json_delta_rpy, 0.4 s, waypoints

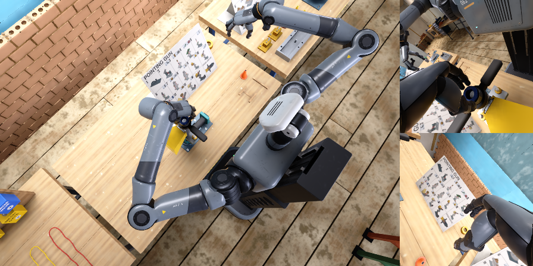R 455 -377 357, -1 0 -100, 91 42 -1, 69, tips 17 6 124, 28 90 125, 6 92 125, -13 40 67. L 392 93 331, 5 -1 -100, 43 90 1, 39, tips 16 -18 124, 26 -73 125, 6 -73 125, -13 -40 62. Base. Camera 111 330 1302, 18 -23 -96, -78 -63 0

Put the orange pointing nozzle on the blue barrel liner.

{"right": {"position": {"x": -36.2, "y": -18.1, "z": -105.9}, "rotation": {"roll": 0.0, "pitch": 0.0, "yaw": 11.6}, "grip": 0.48, "thumb": {"thumb_x": 0.1, "thumb_y": 10.6, "thumb_z": -0.1}, "index": {"index_x": -1.2, "index_y": -12.4, "index_z": 0.0}, "middle": {"middle_x": 0.0, "middle_y": -13.7, "middle_z": 0.1}, "ring": {"ring_x": -0.2, "ring_y": -0.3, "ring_z": -0.5}}, "left": {"position": {"x": 5.5, "y": 19.0, "z": 43.6}, "rotation": {"roll": -0.2, "pitch": 0.2, "yaw": 12.7}, "grip": 0.55, "thumb": {"thumb_x": 0.0, "thumb_y": 6.3, "thumb_z": 0.0}, "index": {"index_x": 1.1, "index_y": -7.7, "index_z": 0.0}, "middle": {"middle_x": 0.0, "middle_y": -8.3, "middle_z": 0.0}, "ring": {"ring_x": 0.0, "ring_y": 0.1, "ring_z": 3.5}}}
